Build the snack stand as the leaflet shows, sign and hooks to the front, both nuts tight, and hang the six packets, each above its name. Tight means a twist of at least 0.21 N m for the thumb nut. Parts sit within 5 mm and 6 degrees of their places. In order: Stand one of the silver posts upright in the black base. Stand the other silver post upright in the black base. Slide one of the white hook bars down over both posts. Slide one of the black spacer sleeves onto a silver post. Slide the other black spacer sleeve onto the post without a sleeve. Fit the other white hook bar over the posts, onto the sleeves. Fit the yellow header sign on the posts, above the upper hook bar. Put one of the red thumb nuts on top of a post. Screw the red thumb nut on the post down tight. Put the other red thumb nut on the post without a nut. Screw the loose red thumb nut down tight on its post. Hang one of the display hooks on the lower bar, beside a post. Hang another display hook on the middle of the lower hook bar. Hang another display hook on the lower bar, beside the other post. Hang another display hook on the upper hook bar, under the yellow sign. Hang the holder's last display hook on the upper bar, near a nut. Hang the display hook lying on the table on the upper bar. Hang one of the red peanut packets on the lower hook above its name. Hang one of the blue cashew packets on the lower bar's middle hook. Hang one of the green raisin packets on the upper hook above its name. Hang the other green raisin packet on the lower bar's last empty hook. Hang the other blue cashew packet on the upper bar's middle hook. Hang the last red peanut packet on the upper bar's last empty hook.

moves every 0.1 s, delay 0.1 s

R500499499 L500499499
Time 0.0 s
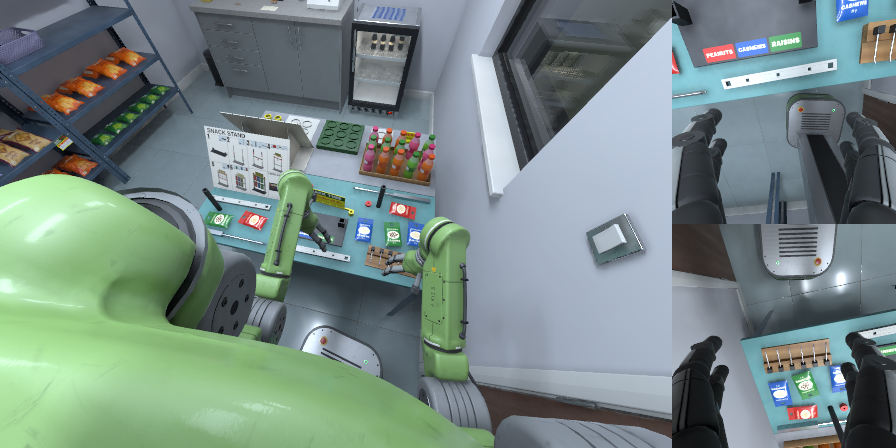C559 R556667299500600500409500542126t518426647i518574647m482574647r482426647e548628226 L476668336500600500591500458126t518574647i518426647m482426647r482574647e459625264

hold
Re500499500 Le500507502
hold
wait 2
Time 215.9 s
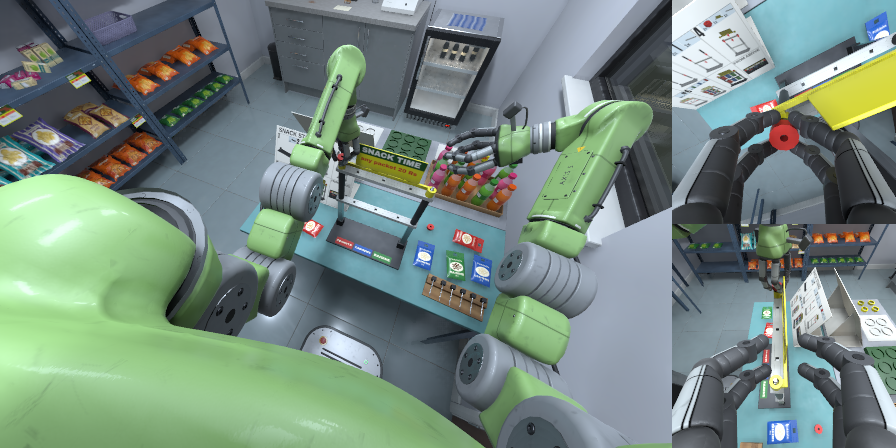C559 R575600356426557536544500590030t519477646i518523647m482523647r482477647e582590272 L507626384500600500560500420006t518511646i518489647m482488647r482513647e479583315

hold
hold
L500499498500507500500
L500499498500518500500
L499499499500526500500
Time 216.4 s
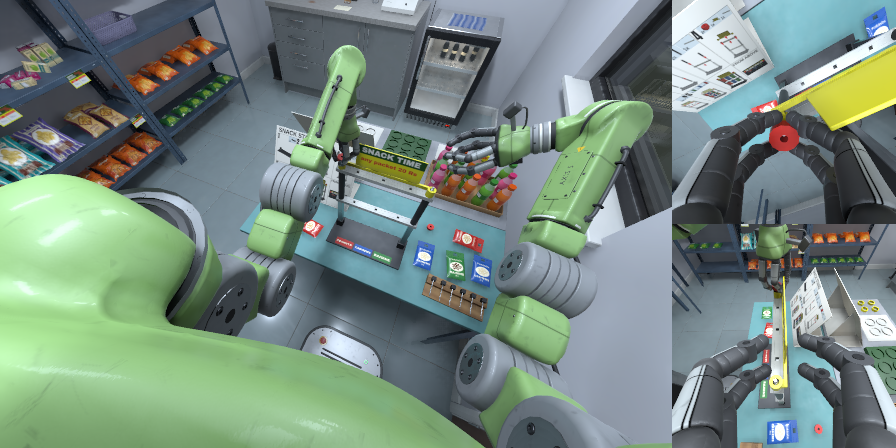C559 R575600356426557536544500590030t519477646i518523647m482523647r482477647e582590272 L507626383500600500554500416002t518509646i518491646m482489646r482512646e479584315

L499500499500529500500
L499499499500529499500
L499499499500529499500
L499499499500529500500
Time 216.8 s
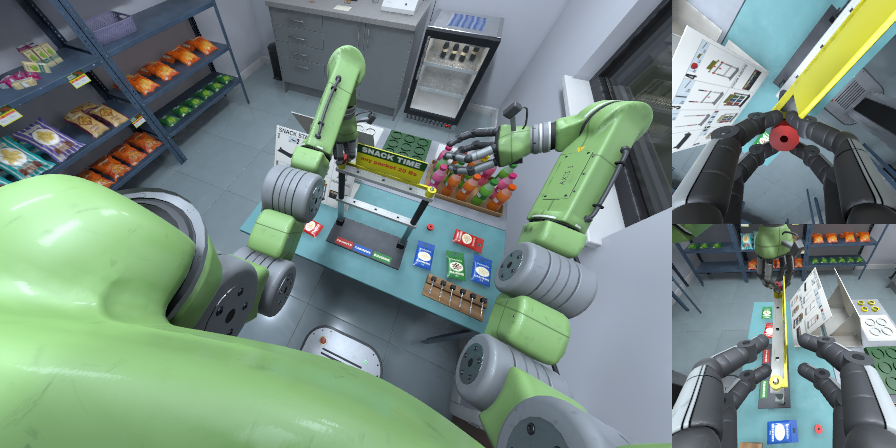C559 R575600356426557536544500590030t519477646i518523647m482523647r482477647e582590272 L507626384500600500515499401002t518509646i518491646m482489646r482512646e479586315

Re501500502 L499499498501530500500e501500501
L500499498500530500500
L499499498500529500500
L499499498500529500500
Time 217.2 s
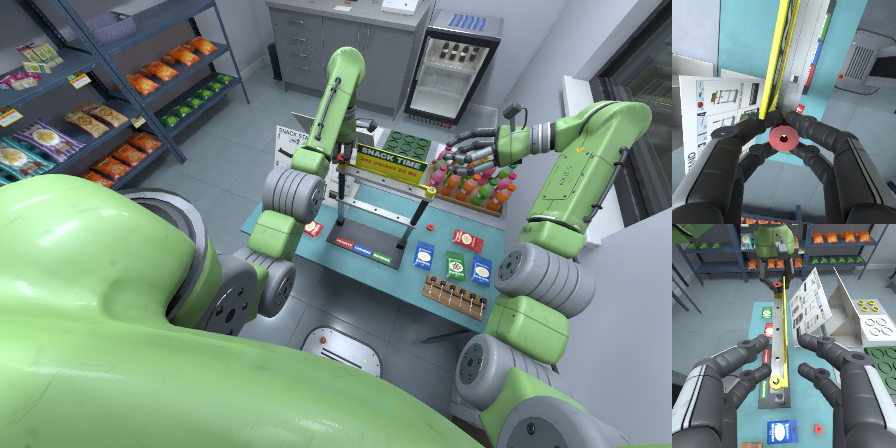C559 R575600356426557536544500590030t519477646i518523647m482523647r482477647e582591272 L507626384500600499472500404001t518509646i518491646m482489646r482512646e479587315

L499499498500529500500
L499499498500523500500
L499499498500511500500
Lt500496499i500508497m500510496r500489496
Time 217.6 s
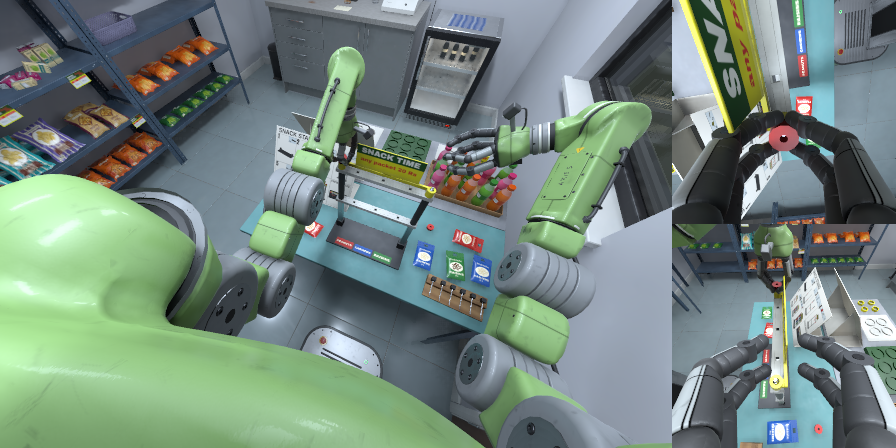C559 R575601356426557536544500590030t519477646i518523647m482523647r482477647e582591272 L507626384500600500440500420001t518508646i518492646m482489646r482512646e480588315

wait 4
L499499499
hold
hold
Lt500497499i500505498m500508497r500491497
Lt500499499i500502499m500503499r500497499
Lt500501500i500499500m500499500r500501500
L499499499t500501500i500499500m500499500r500501500
Lt500502500i500498500m500498500r500502500
Lt500503500i500498500m500498500r500502500
Lt500507500i500492500m500494500r500506500
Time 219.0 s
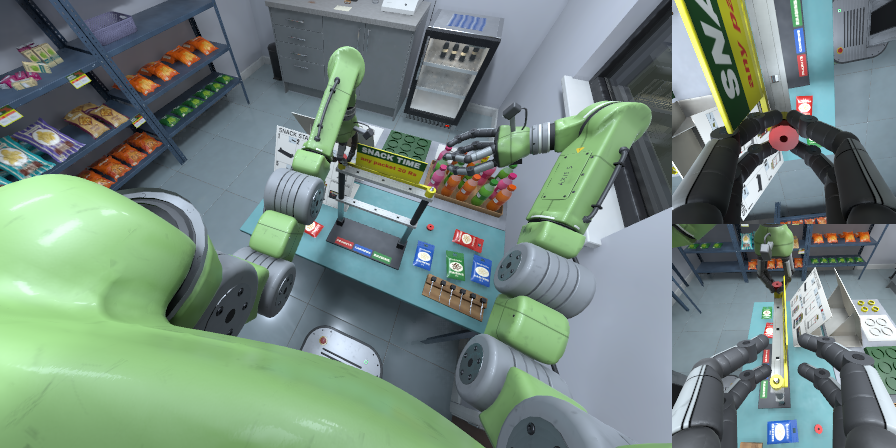C559 R575600356426557536544500590030t519477646i518523647m482523647r482477647e582591272 L507626384500600500440500420004t519510646i518490647m482487647r482514647e480588316

Lt500507500i500489500m500492500r500507500
Lt500506500i500489500m500492500r500504500
Li500495500m500498500r500501500
L499499498500497500500i500500501m500501500r500499500
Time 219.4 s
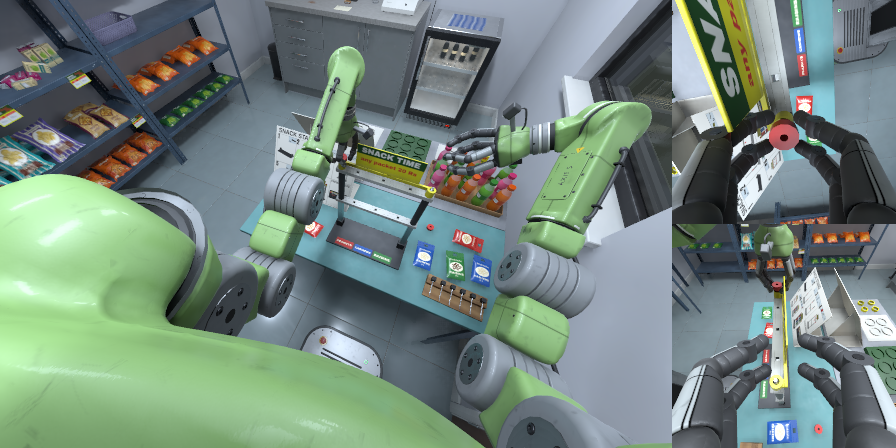C559 R575600356426557536544500590030t519477646i518523647m482523647r482477647e582591272 L507626384500600500440500420021t519518646i518481646m482480647r482520647e480588316

L499499498500482500500i500502500
L500499498500466500500r500499500
L500499499500457500500
L499499499501456500500
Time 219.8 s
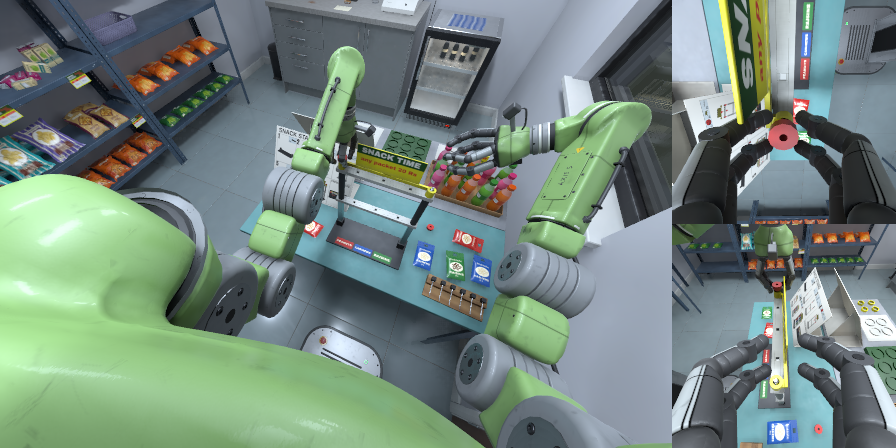C559 R575600356426557536544500590030t519477646i518523647m482523647r482477647e582591272 L506626384500600499462499408022t519519646i518481647m482481647r482520647e479586315

L499499499501456500500e500496500
L499499498500455500500e501501502
L500499499500455499500e501501503
L499499500500459500500e501500503
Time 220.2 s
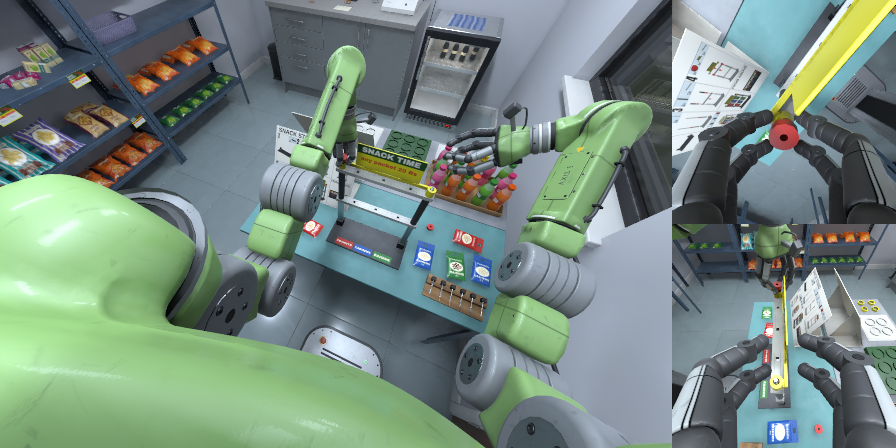C559 R575600356426557536544500590030t519477646i518523647m482523647r482477647e582590272 L507626384500600500526500403022t519519646i518481647m482481646r482519647e479584315

L499499499500474500500e501501502
L499499498500490500500
hold
hold
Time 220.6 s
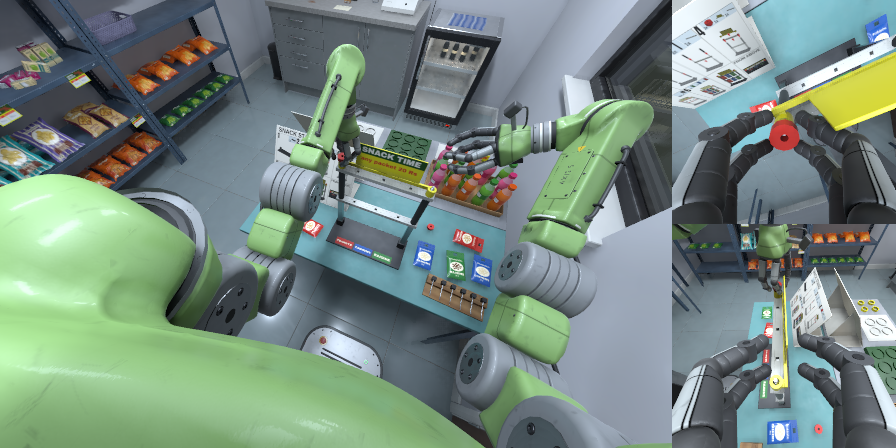C559 R575600356426557536544500590030t519477646i518523647m482523647r482477647e582590272 L507626384500600500561499421022t519519646i518481646m482481646r482519647e479584315

Lt500498500i500503500m500503500r500497500
Lt500496500i500505500m500505500r500495500
hold
Lt500496500i500505500m500505500r500495500
Lt500496500i500505500m500505500r500495500
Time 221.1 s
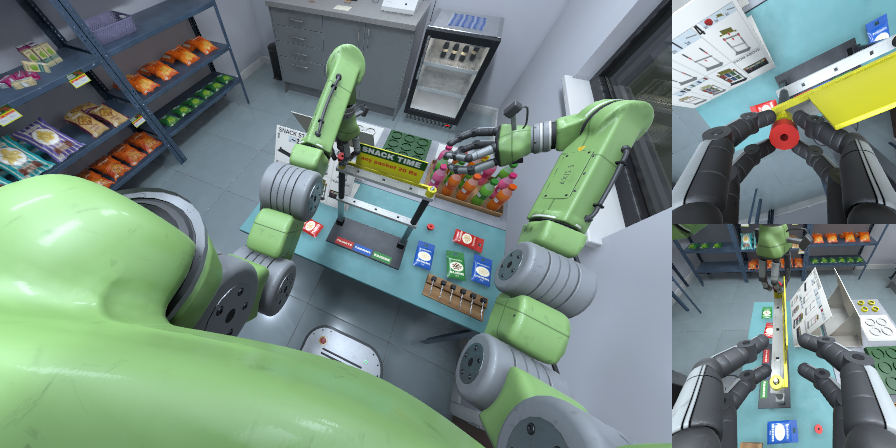C559 R575600356426557536544500590030t519477646i518523647m482523647r482477647e582590272 L507625384500600500561500421015t519516646i518485647m482484647r482515647e479583315

Lt500496500i500505500m500505500r500495500
Lt500496500i500505500m500505500r500495500
Lt500495500i500506500m500506500r500494500
L500499499501502500500i500506499m500506499r500493499
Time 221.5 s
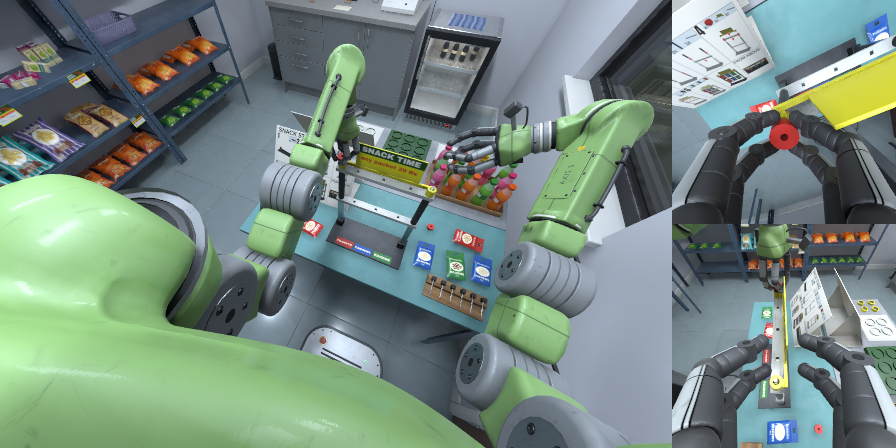C559 R575600356426557536544500590030t519477646i518523647m482523647r482477647e582590272 L507625384500600500561500421008t519512647i518488647m482489647r482512647e479583315

L500500499500512500500t499494500i500507499m500507499r500493499
L499500498500523500500t499494500
L499500498500529500500t499495497i500510496m500509496r500490496
L499500499500530500500t499490495i500517493m500516493r500483493
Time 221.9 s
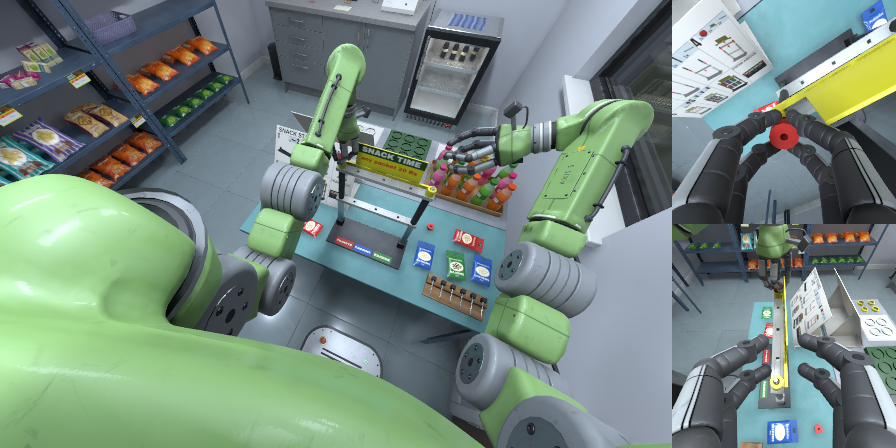C559 R575600356426557536544500590030t519477646i518523647m482523647r482477647e582590272 L507625384500600500547500412003t519509648i518490648m482491648r482510648e479584315

L499500499500530500500t499487493i500521490m500520490r500479490
L499499499500529500500
Re501500502 L499499499500529500500t499488495e501498502
L499499499500530500500m500518492
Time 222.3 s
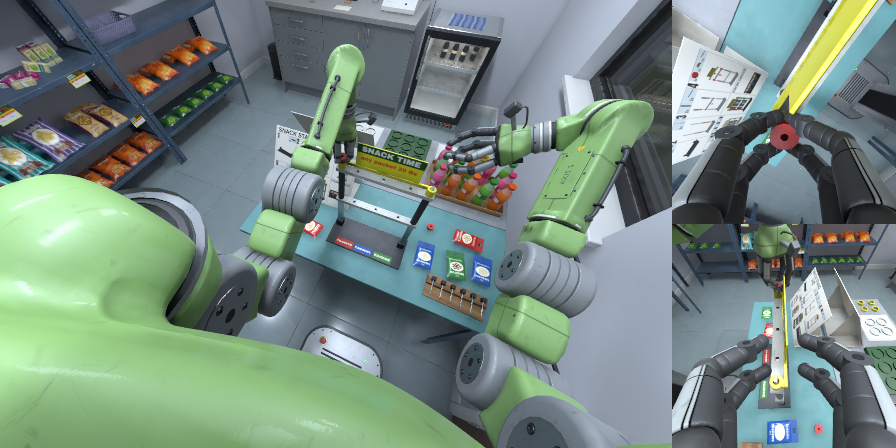C559 R575600356426557536544500590030t519477646i518523647m482523647r482477647e582590272 L506625384500600500505500400000t519507646i518492648m482493647r482508648e479586315

L499499499500530500500
L499499499500530500500
L499499499500530500500
L499498499500527500500
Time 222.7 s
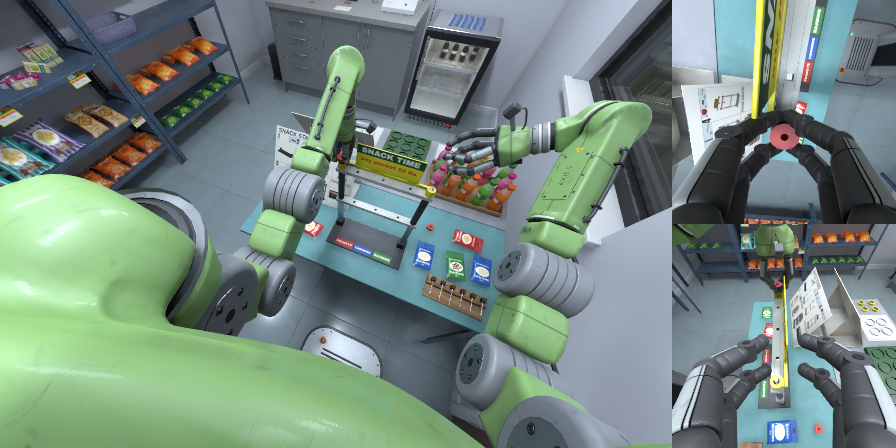C559 R575600356426557536544499590030t519477646i518523647m482523647r482477647e582591272 L506626384500600500462500407000t519506647i518492648m482494647r482508648e480587316

L499498499500517500500
hold
hold
hold
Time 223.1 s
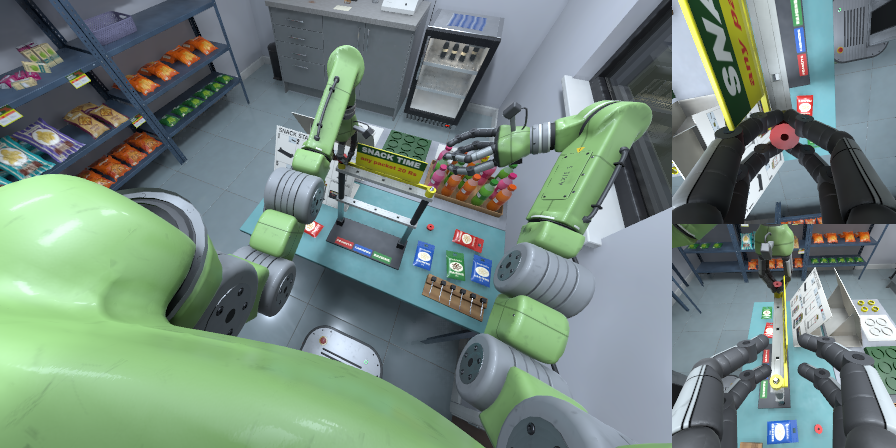C559 R575600356426557536544500590030t519477646i518523647m482523647r482477647e582591272 L506626385500600500439500420000t519506647i518492648m482494647r482508648e480588316

hold
hold
L499498498
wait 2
Lr500481491
Lt499495497i500512494m500510494r500488494
Lt499505499i500499498m500498498r500501498
Lt499511500i500490499m500489499r500510499
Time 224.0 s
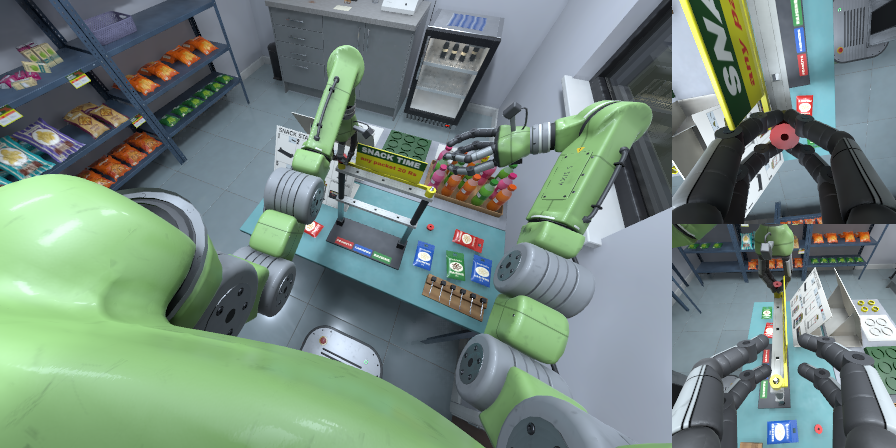C559 R575600356426557536544500590030t519477646i518523647m482523647r482477647e582591272 L506626384500600500440500420000t520507647i518492648m482493647r482509648e480588316

Lt499512500i500489499m500488500r500511499
Lt499511501i500488500m500487501r500511500
Li500494500m500493500r500505500
Lt500501500i500499500m500498500r500501500
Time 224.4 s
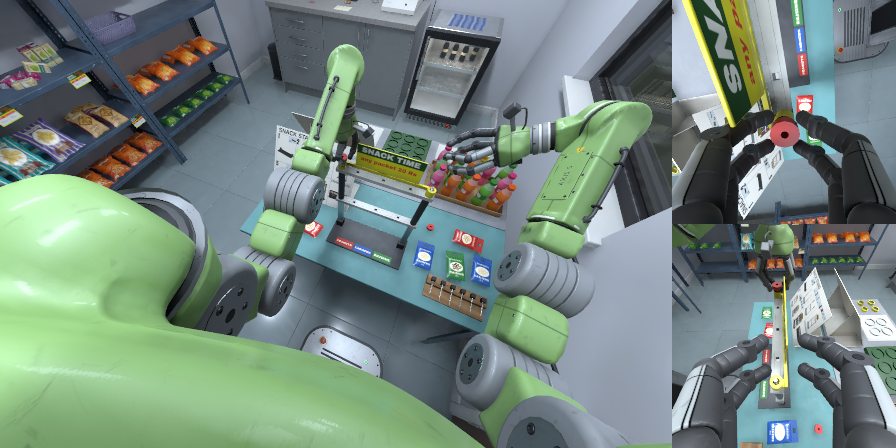C559 R575600356426557536544500590030t519477646i518523647m482523647r482477647e582591272 L506626385500600500440500420024t518521647i518481646m482480647r482520647e480588316

L500499499500498500500t500498500m500501500r500499500
L500499499500482500500
L500499498500465500500
L500499498500457499500m500501500
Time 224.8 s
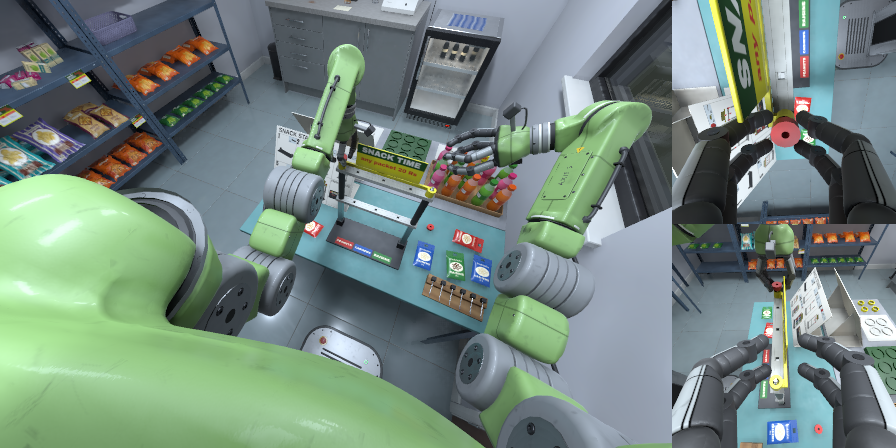C559 R575600356426557536544500590030t519477646i518523647m482523647r482477647e582591272 L506626385500600500454500411023t518520647i518481646m482480647r482520647e480587316

L499499498500456499500
L499499498500456500500e500495500
L499500498500456500500e501501501
L500500498500455500500e501502501
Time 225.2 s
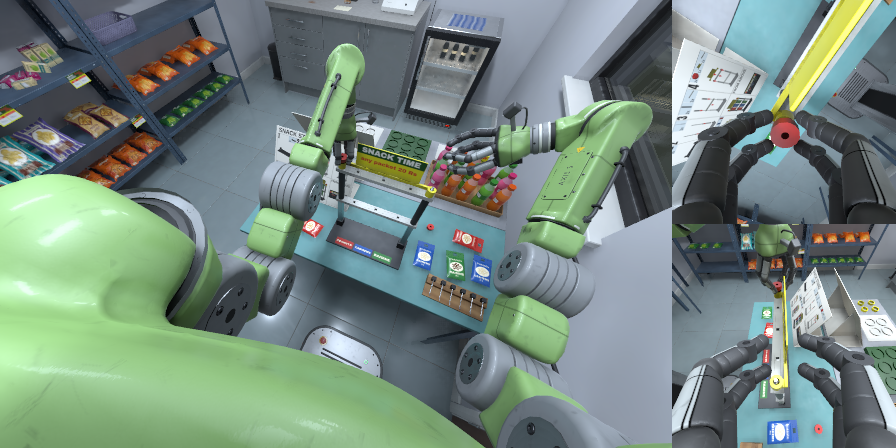C559 R575600356426557536544499590030t519477646i518523647m482523647r482477647e582591272 L507625384501600500517499402022t518519647i518481646m482481647r482519647e479583315

L499500498500458500500e501502501
L499499498500474500500e501502502
L499499498500490500500
hold
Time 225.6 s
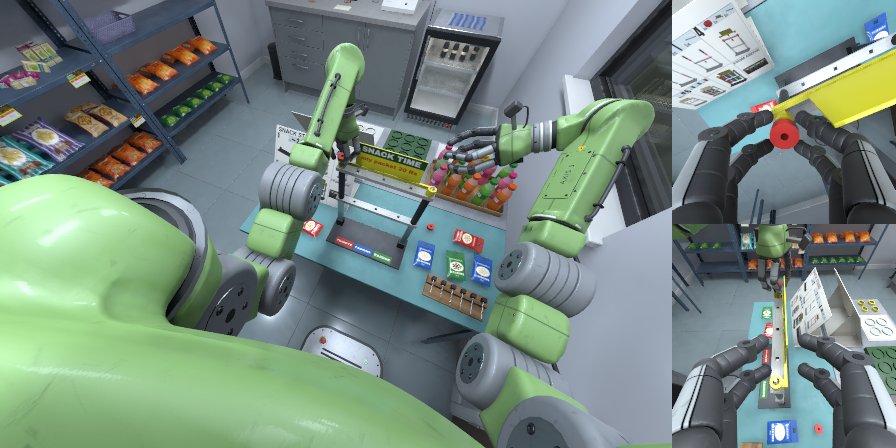C559 R575599356426557536544500590030t519477646i518523647m482523647r482477647e582590272 L506625384501600500561499421022t518519647i518481646m482481647r482519647e479583315

hold
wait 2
L500500499
L500501499
hold
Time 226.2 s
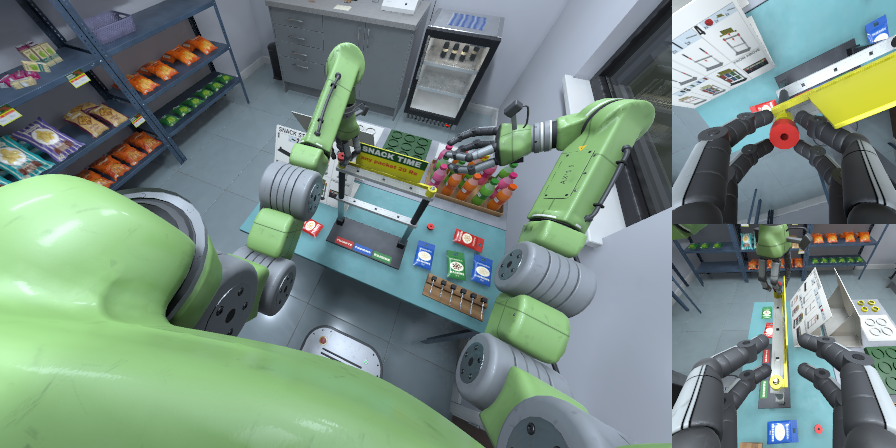C559 R575599356426557536544500590030t519477646i518523647m482523647r482477647e582590272 L507625384501600500561499421022t518519647i518481646m482481647r482519647e479583315

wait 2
Lt500495500i500504500m500505500r500495500
hold
Lt500494500i500504500m500505500r500495500
Lt500494500i500504500m500505500r500495500
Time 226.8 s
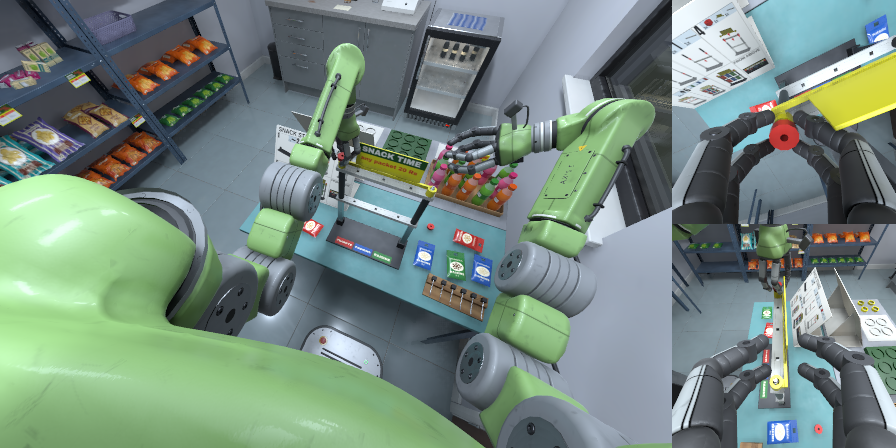C559 R575599356426557536544500590030t519477646i518523647m482523647r482477647e582590272 L507625384501600500561499421016t518516647i518483646m482484647r482516647e479584315

Lt500495500i500504500m500505500r500495500
Lt500499500i500504501m500506500r500495500
Li500504500m500500499r500494499
Li500502500m500500499r500499499
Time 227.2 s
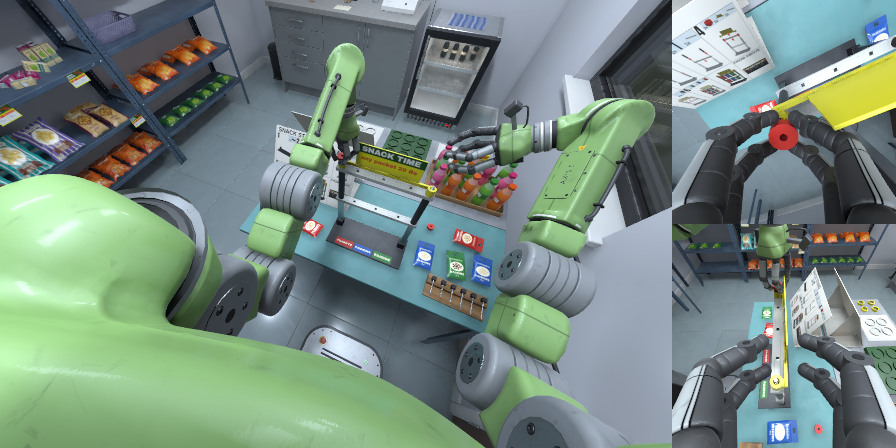C559 R575599356426557536544500590030t519477646i518523647m482523647r482477647e582590272 L507625384501600500561499421009t518512647i518487647m482488648r482512647e479584315

L499499499500507500500t500493498i500505498m500508497r500494497
L499499499500518500500t500489496i500510495m500515495r500488495
L499499499501526500500t500489495i500513494m500516494r500486494
L499499499501530500500t500493497i500511495m500511496r500488495
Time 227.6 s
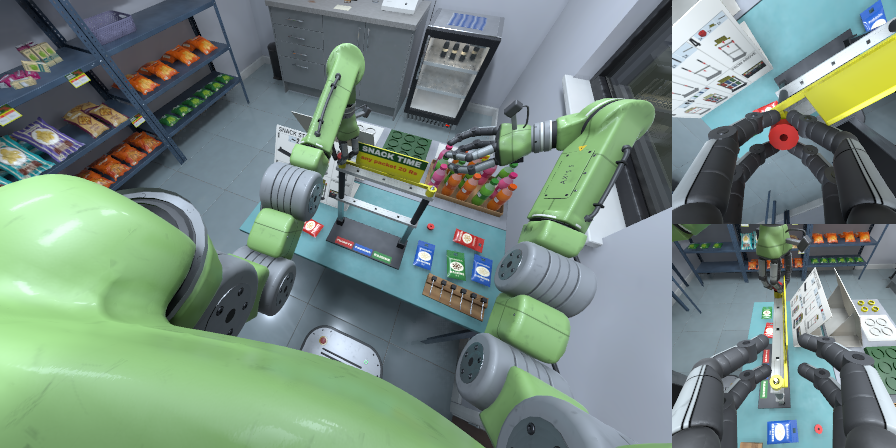C559 R575599356426557536544500590030t519477646i518523647m482523647r482477647e582590272 L507625384501600500547499412005t519509647i518489647m482490647r482511647e479584315

L499499498500530500500
L500498498500530500500m500509496
L499498498500530500500e501499502
L500498498500529500500e501497502
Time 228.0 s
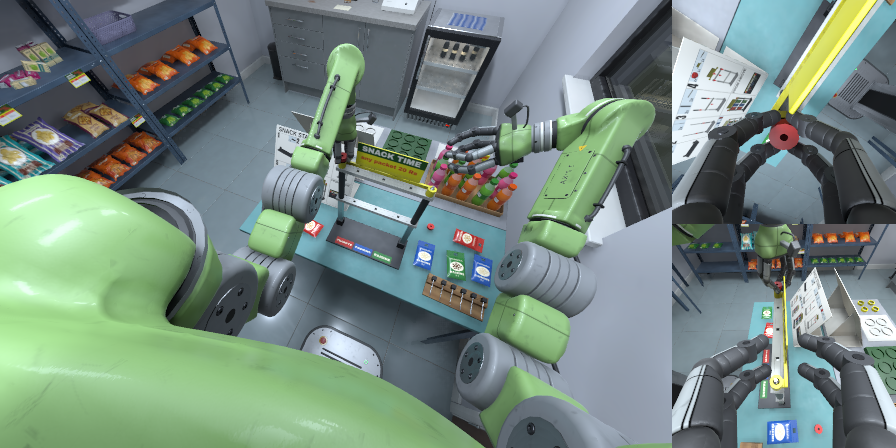C559 R575599356426557536544500590030t519477646i518523647m482523647r482477647e582590272 L507625384500600500505500400004t519509646i518489646m482490646r482511647e479586315

L500498498500529500500e501498502
L500498498500530500500e501500503
L500498499500530500500e501499503
L500498499500529500500e501499503
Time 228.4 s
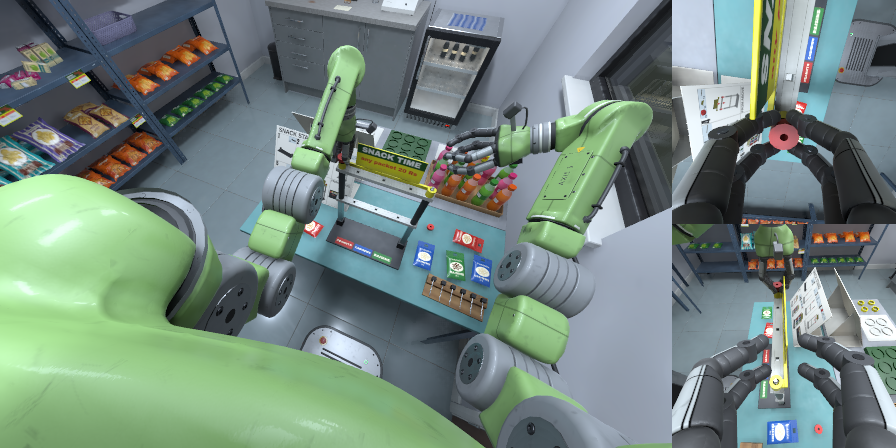C559 R575600356426557536544500590030t519477646i518523647m482523647r482477647e582591272 L507626384500600499462500407004t519509646i518489646m482490646r482511647e479586315

L500498499500523500500e501499503
L499498499500512500500e501499502
hold
hold
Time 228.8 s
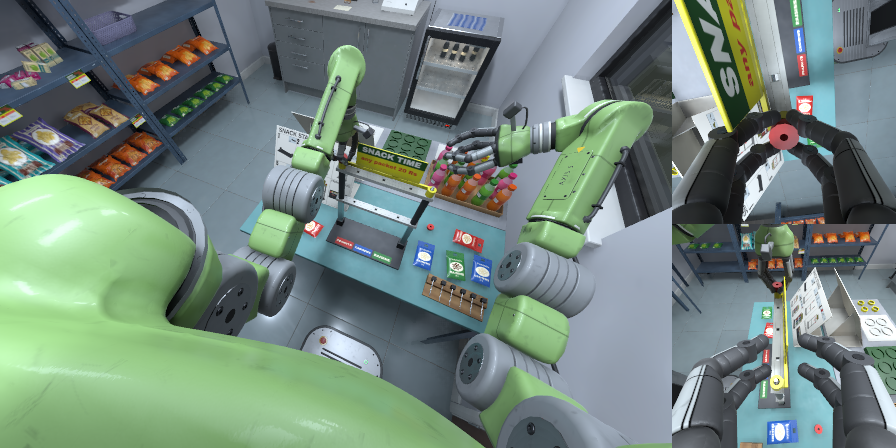C559 R575600356426557536544500590030t519477646i518523647m482523647r482477647e582591272 L507626384500600499439499421005t519509646i518489646m482490646r482511647e480586315

hold
hold
hold
L500497498
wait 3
L499497498t499497499i500506498m500505499r500494498
Lt500500499i500501500m500501500r500499500
Lt500501500i500499500m500499500r500501500
Lt500501499i500498499m500499499r500501499
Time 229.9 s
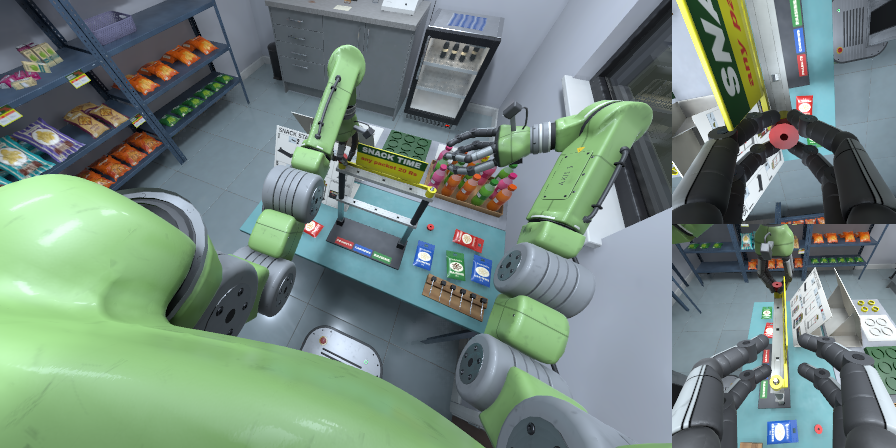C559 R575600356426557536544500590030t519477646i518523647m482523647r482477647e582591272 L507626384500600499439499420007t519511647i518488647m482489647r482512647e479586315

Lt500502500i500498499m500498499r500502499
Lt500502500i500497500m500497500r500502500
Lt499508500i500493500m500492500r500507500
Li500495500m500493500
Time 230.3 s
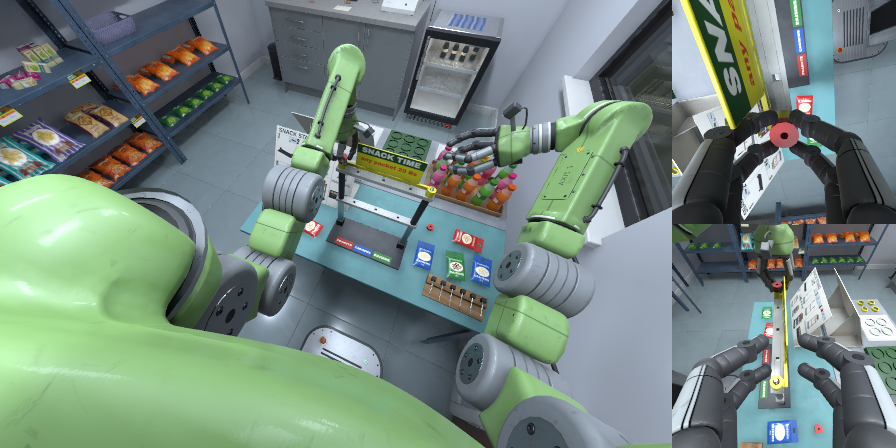C559 R575600356426557536544500590030t519477646i518523647m482523647r482477647e582591272 L507625384500600499439500421012t519513647i518485646m482487647r482514647e480586316

Lt499505500i500497500m500496500r500504500
hold
L499499498500490500500
L499499498500473500500
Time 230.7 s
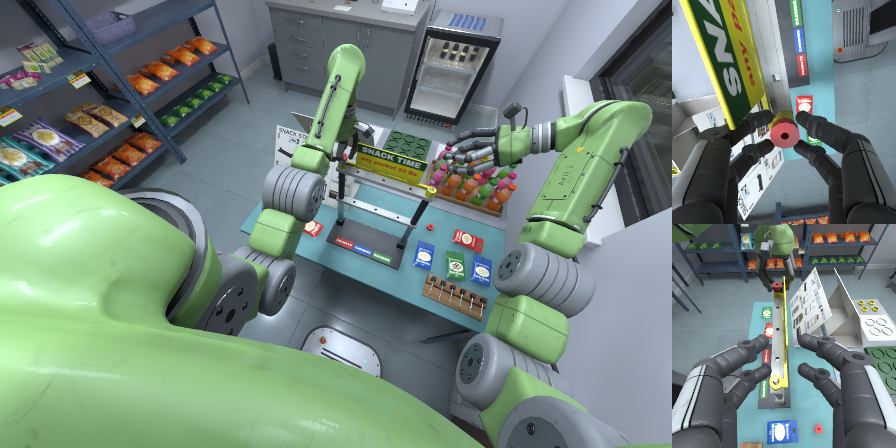C559 R575600356426557536544500590030t519477646i518523647m482523647r482477647e582591272 L507626384500600499440499420022t518519647i518481646m482481647r482519647e480586316

L499500498501460500500
L500500499501456500500e500498501
L500500499500455500500e501500502
L500499499500455499500e501500503
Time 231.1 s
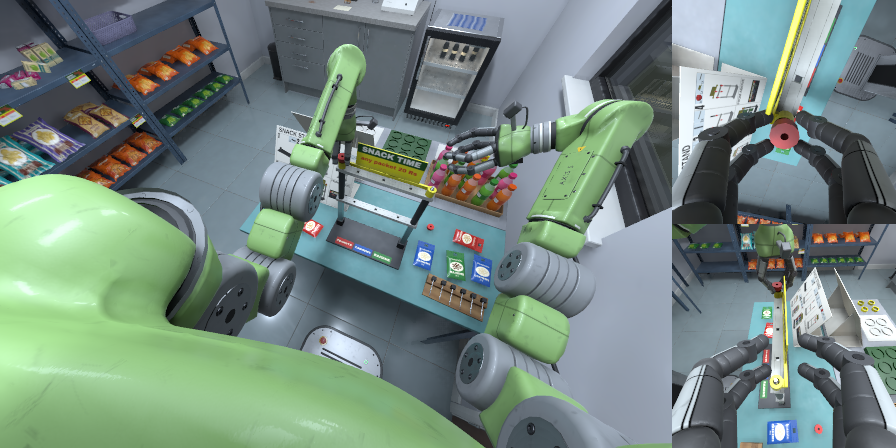C559 R575600356426557536544499590030t519477646i518523647m482523647r482477647e582590272 L507625384500600500493500400023t518519647i518481646m482481647r482519647e479583315

L499498499500455500500e500500502
L499499498500455500500e501500502
L499499499500465500500e501499502
L499500498500483500500
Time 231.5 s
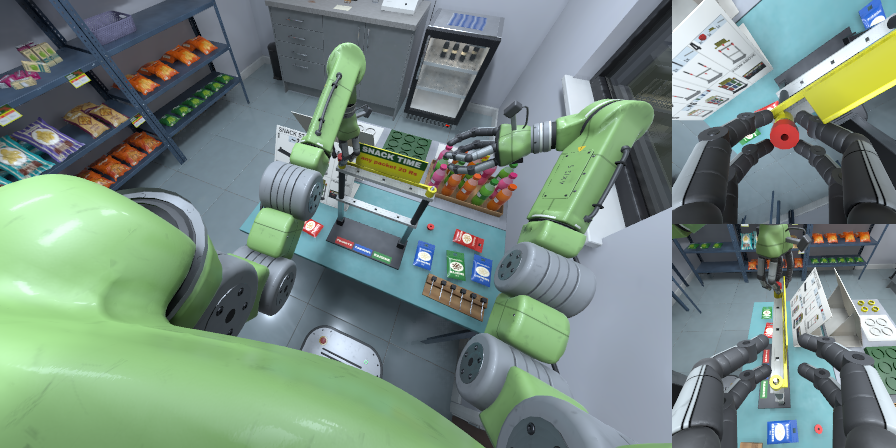C559 R575600356426557536544500590030t519477646i518523647m482523647r482477647e582591272 L507625384500600500555500416023t518519647i518481646m482481647r482519647e479583315

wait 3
L499499499
hold
hold
L499500499
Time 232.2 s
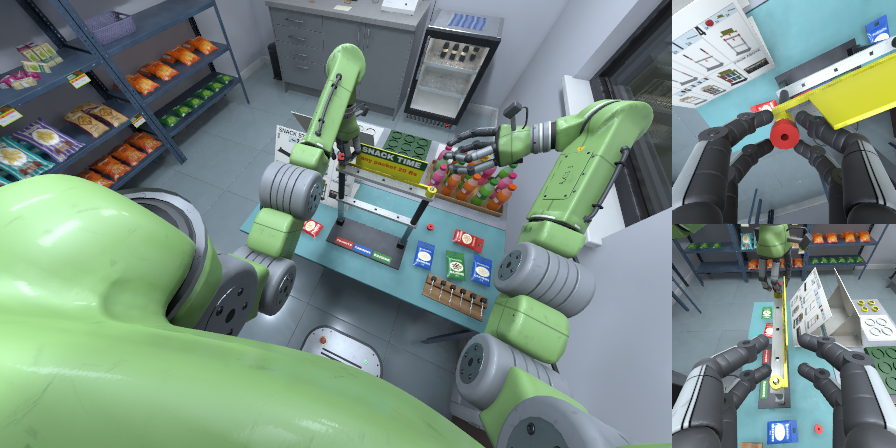C559 R575600356426557536544500590030t519477646i518523647m482523647r482477647e582591272 L507625384500600500561500421023t518519647i518481646m482481647r482519647e479583315

hold
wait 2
Lt500495500i500505500m500505500r500495500
hold
Lt500495500i500505500m500506500r500495500
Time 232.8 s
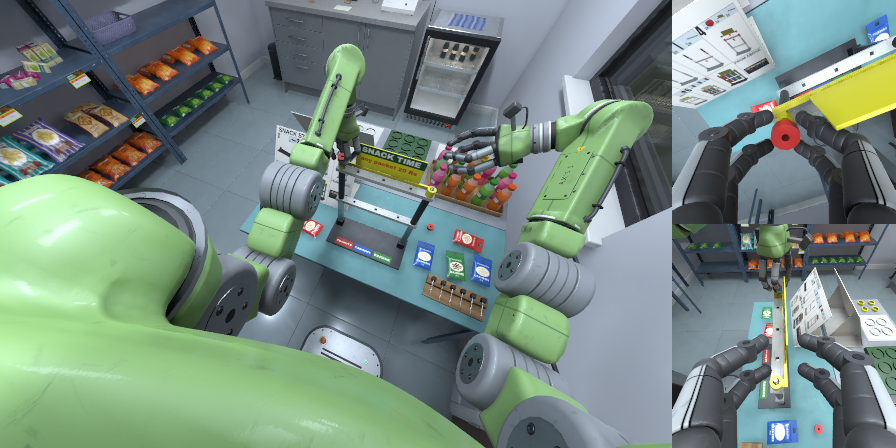C559 R575600356426557536544500590030t519477646i518523647m482523647r482477647e582591272 L507626384500600500561500421021t518518647i518482647m482482647r482518647e479583315

Lt500495500i500505500m500506500r500494500
Lt500495500i500505500m500506500r500494500
Lt500495500i500505500m500506500r500500499
Lt500494499i500506499m500506499r500501499
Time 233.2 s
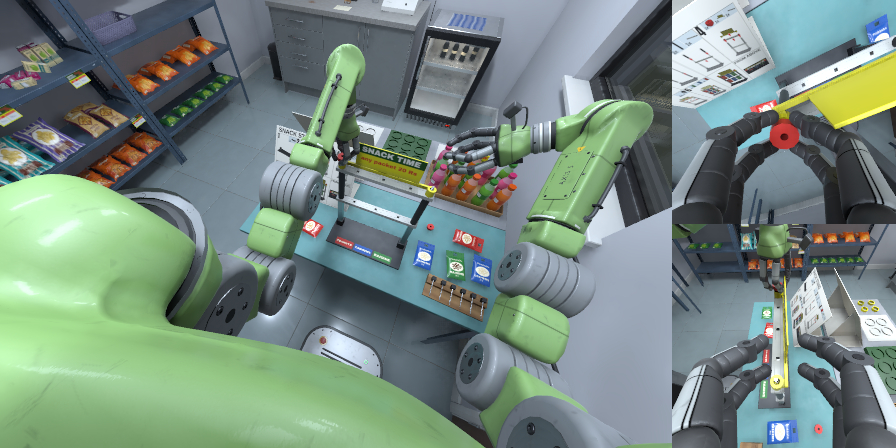C559 R575600356426557536544500590030t519477646i518523647m482523647r482477647e582591272 L507626384500600500561500421009t518512647i518487647m482488647r482513647e479583315

Lt500494499i500506499m500507499
L499499498500506500500t500493500i500506500
L500499498500517500500t500494499i500506500
L500500498500526500500t500494497i500506497m500508496r500494498
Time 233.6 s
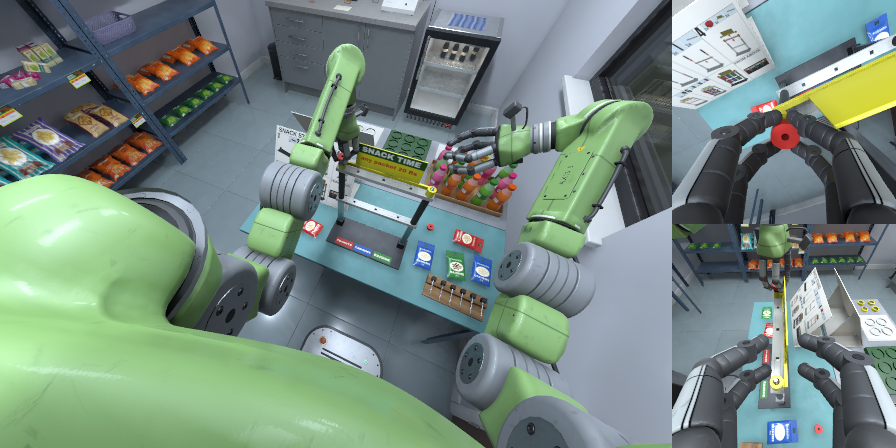C559 R575600356426557536544500590030t519477646i518523647m482523647r482477647e582591272 L507625384500600500559500419003t519509648i518490647m482491648r482515647e479583315

L499500499500530500500t499490495i500513494m500514494r500487496
L499499499500530500500t499487494i500518491m500519491r500482494
L499499499500529500500
L500499498500529500500r500486494
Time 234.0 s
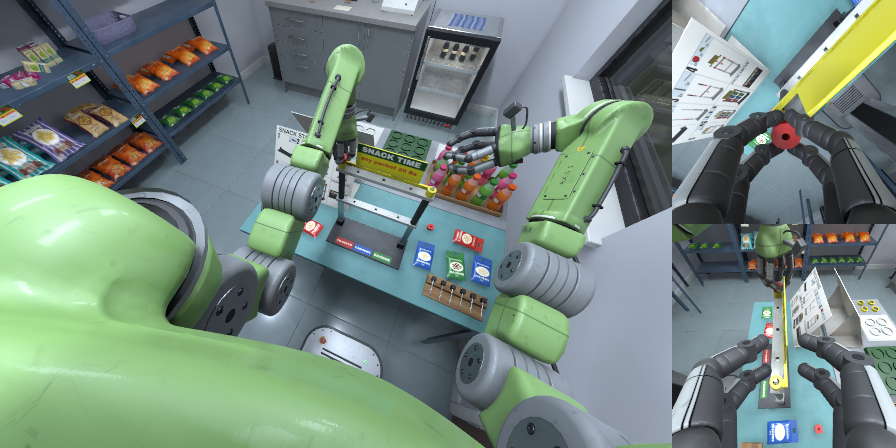C559 R575600356426557536544500590030t519477646i518523647m482523647r482477647e582591272 L506626384500600500522500402000t520507647i518492647m482495647r482510646e479585315

Re501500502 L499499498500530500500e501500502
L499499499500530500500e501499502
L499499499500529499500e500499502
L499499499500529500500e500500503
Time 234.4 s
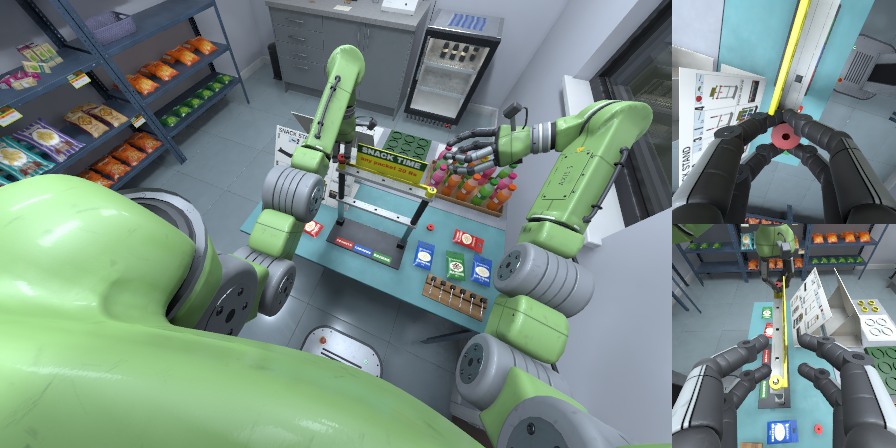C559 R575600356426557536544500590030t519477646i518523647m482523647r482477647e582591272 L506626384500600500478500402000t520505647i518493647m482496647r482510646e479586316

L499499499500529500500e501500502
L499499499500523500500e501499502
L499499499500512500500e500499502
Le501500502
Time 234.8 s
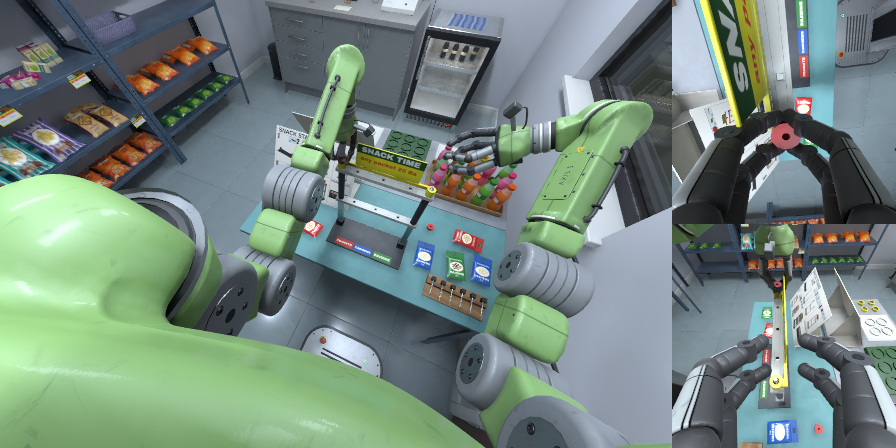C559 R575600356426557536544500590030t519477646i518523647m482523647r482477647e582591272 L506626385500600499443500418000t520505647i518493647m482496647r482510646e479586316

hold
hold
Lt498492496i500514493m500513493r500488495
Lt498501498i500504497m500502497r500496498
Lt499510500i500493499m500490500r500506500
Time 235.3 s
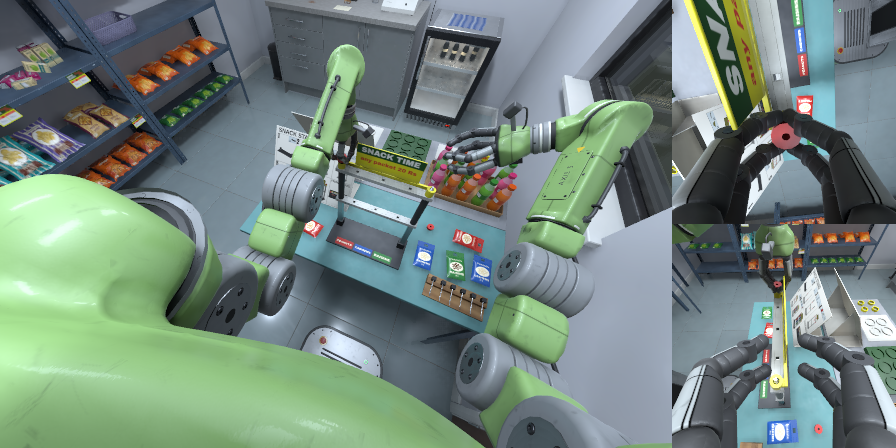C559 R575600356426557536544500590030t519477646i518523647m482523647r482477647e582591272 L506626385500600500440500420000t520505647i518493647m482496647r482510646e479586316

Lt499513500i500489500m500486500r500509501
Lt498513501i500487501m500485501r500510501
Lt498510501i500492501r500508501
Lt498506500i500497500m500497500r500505500
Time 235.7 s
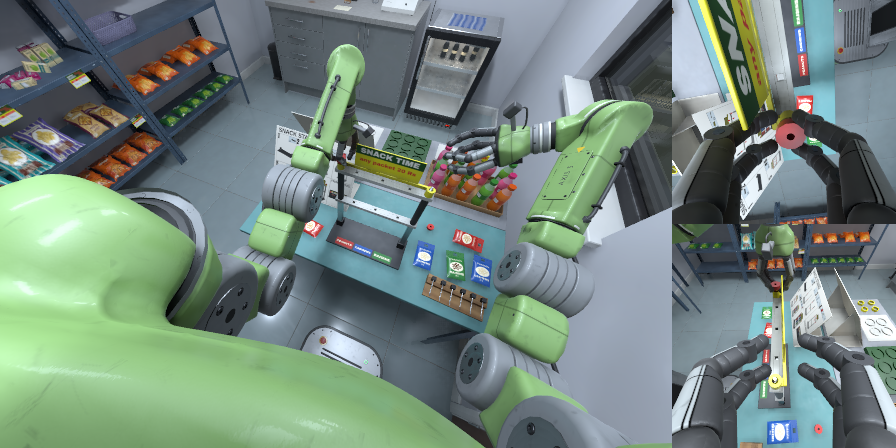C559 R575600356426557536544500590030t519477646i518523647m482523647r482477647e582591272 L506626385500600500440500420018t520517646i518483647m482484646r482517646e479586316

hold
L499499498500490500500i500502499m500502499r500500499
L499499498500473500500t500494499i500508498m500508498r500492498
L500499498500460500500t501499500i500501500m500501500r500498500
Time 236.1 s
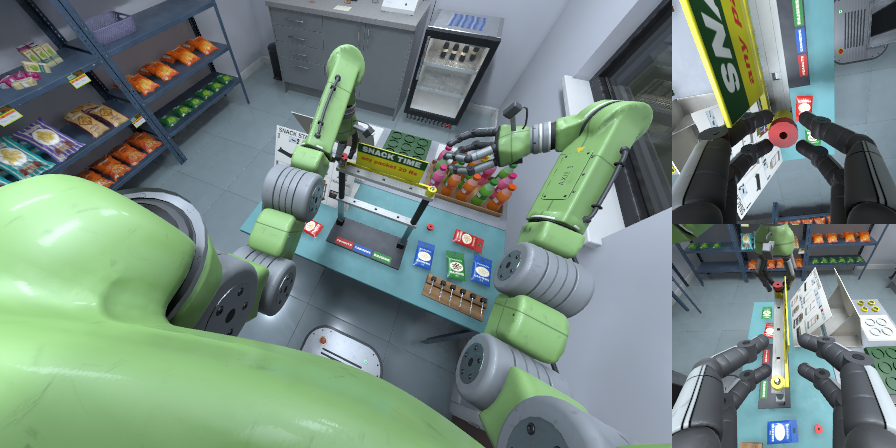C559 R575600356426557536544500590030t519477646i518523647m482523647r482477647e582591272 L506626385500600499444500417026t518523646i518481646m482480646r482522646e479586316

L500499499501456500500t501499500i500501500m500501500r500499500e500496501
Re500496501 L500499499501456500500t500496499i500505499m500505499r500494499e501502502
Re500496501 L499500499500456500500t500498501i500497501m500498501r500501501e501501502
L499499498500456499500e501499502
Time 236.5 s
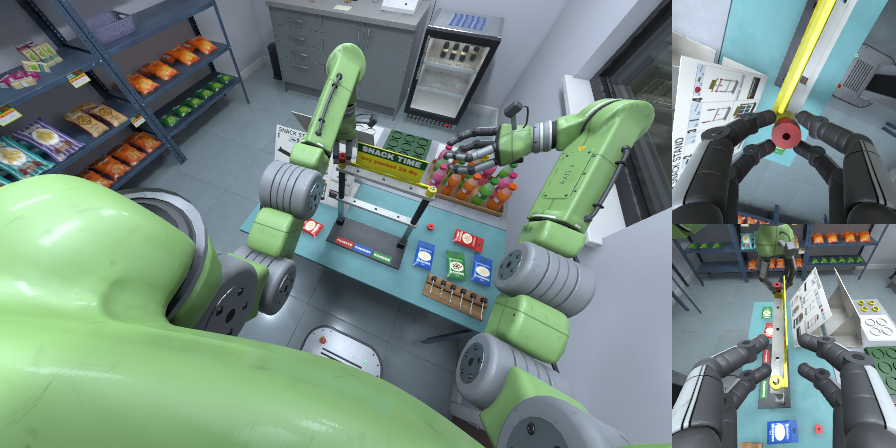C559 R575600356426557536544500590030t519477646i518523647m482523647r482477647e582590272 L506625385500600500502500400019t518520646i518485646m482484646r482518646e479583315

L499500498500455500500t500501501i500495501e501501502
L500499498500465500500e501502502
L500499499500483500500
hold
